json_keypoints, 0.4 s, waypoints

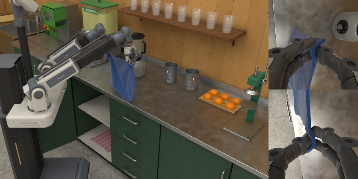R 661 111 1215, 16 14 -98, 70 69 21, 0, tips 0 -7 146, 12 4 148, -12 4 147. L 473 307 1216, 14 42 -90, 66 63 40, 0, tips 0 6 146, 12 -5 147, -12 -5 147. Camera 628 -1809 2073, 2 87 -49, 100 -2 1
{"right": {"points": [642.5, 94.4, 1332.6, 654.3, 104.6, 1213.2, 668.3, 118.3, 1217.4], "thumb": [0.0, -7.3, 146.0], "index": [11.5, 3.8, 147.6], "middle": [-11.5, 3.9, 147.0]}, "left": {"points": [456.4, 255.8, 1323.0, 479.9, 312.9, 1219.6, 466.7, 300.2, 1211.5], "thumb": [0.0, 6.1, 146.0], "index": [11.5, -4.5, 147.0], "middle": [-11.5, -4.7, 146.5]}}

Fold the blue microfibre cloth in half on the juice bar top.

{"right": {"points": [624.7, 77.3, 1360.4, 629.1, 80.0, 1240.1, 643.2, 93.9, 1242.6], "thumb": [0.0, 17.2, 131.9], "index": [11.5, -17.2, 136.2], "middle": [-11.5, -15.0, 136.7]}, "left": {"points": [419.9, 228.6, 1344.8, 454.4, 288.5, 1246.2, 441.8, 276.4, 1236.5], "thumb": [0.0, -18.1, 132.1], "index": [11.5, 14.3, 136.9], "middle": [-11.5, 13.6, 137.0]}}
